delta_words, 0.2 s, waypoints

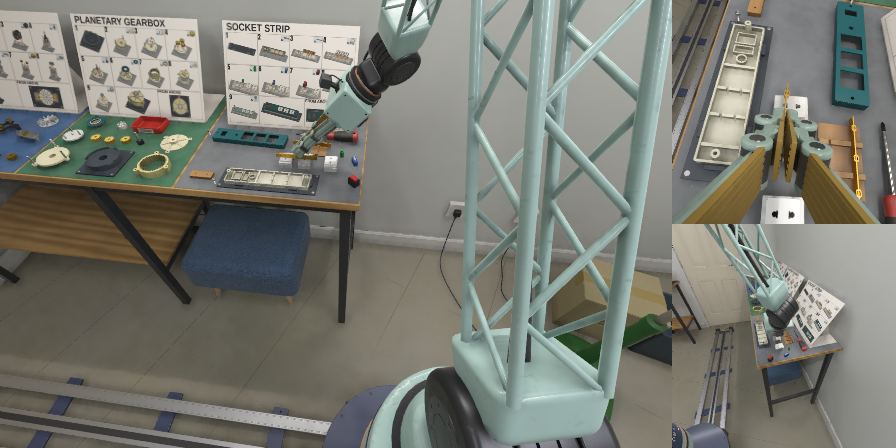R -98 525 707, -64 76 10, 14 -1 99, 1. Base. Camera 591, 0 77 64, 100 0 0

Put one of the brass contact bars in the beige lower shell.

R left 27 down 1 near 48 tipnear 1 ccw 1 close 1 B500500500
